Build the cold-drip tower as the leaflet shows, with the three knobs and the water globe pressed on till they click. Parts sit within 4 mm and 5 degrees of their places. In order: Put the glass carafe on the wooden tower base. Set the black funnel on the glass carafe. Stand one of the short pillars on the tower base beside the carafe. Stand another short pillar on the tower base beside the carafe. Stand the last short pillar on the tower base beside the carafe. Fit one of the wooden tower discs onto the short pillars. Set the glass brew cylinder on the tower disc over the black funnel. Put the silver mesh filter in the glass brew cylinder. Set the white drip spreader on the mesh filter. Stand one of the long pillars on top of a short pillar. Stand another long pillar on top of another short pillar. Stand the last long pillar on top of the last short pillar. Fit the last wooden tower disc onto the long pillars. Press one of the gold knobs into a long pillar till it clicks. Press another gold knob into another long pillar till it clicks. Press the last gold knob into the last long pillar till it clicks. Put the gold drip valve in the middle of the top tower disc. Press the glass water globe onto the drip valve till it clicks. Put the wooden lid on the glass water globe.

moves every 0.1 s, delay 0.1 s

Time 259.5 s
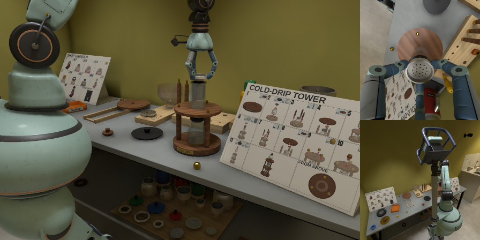C520 R515552505500600500564500577054t500465646i530517646m470517646e446445476

R501503501
R501503501
R500503500
R500503500
R500503500
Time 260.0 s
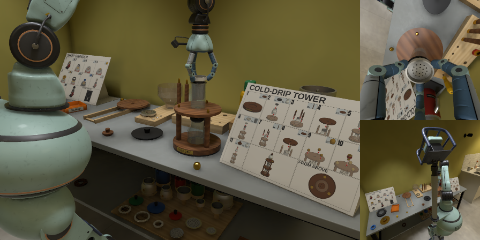C520 R515554505500600500564500577054t500465646i530517646m470517646e446446477

R501503500
R500504500i488495496
R500504500
R499504500
R499503500
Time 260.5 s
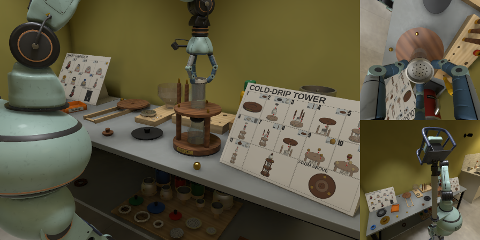C520 R515556505500600500564500577054t500465646i529517646m470517646e447446477

R500503500
R500500500
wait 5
Rt500505499i494496498m507496498
Rt500501500i499500500m501500500
Rt500498500i502501500m498501500
Rt500496500i503502500m497502500
